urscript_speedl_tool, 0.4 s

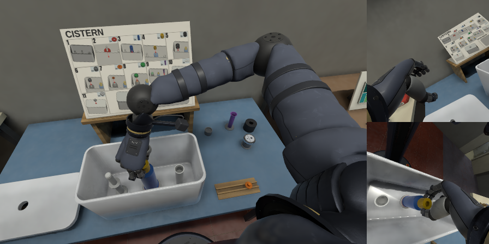R -123 468 230, -8 97 23, -29 20 -94, 28, tips 15 25 125, 24 68 126, 7 68 126, -10 40 66, -22 39 60. L -508 306 97, 12 81 58, 9 57 -81, 65, tips 15 -6 124, 21 -86 126, 4 -87 126, -13 -87 122, -27 -87 110. Base. Head -26 49. Camera 670, 0 76 65, 100 0 0

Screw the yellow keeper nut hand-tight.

speedl(in_tool([0.000, 0.000, 0.000, 0.11, 0.14, 0.65]), a=5) # right
rq_move(222) # right
set_thumb([0.004, 0.023, -0.011]) # right
set_index([-0.001, 0.004, -0.004]) # right
set_middle([-0.003, 0.000, -0.005]) # right
set_ring([0.000, 0.000, -0.006]) # right
set_little([0.003, 0.001, -0.009]) # right
speedl(in_tool([0.000, 0.000, 0.000, 0.00, 0.00, 0.00]), a=5) # left
rq_move(82) # left
set_thumb([0.000, 0.000, 0.000]) # left
set_index([0.000, 0.000, 0.000]) # left
set_middle([0.000, 0.000, 0.000]) # left
set_ring([0.000, 0.000, 0.000]) # left
set_little([0.000, 0.000, 0.000]) # left
set_base([0.000, 0.000, 0.000])
set_head([0.00, 0.00])
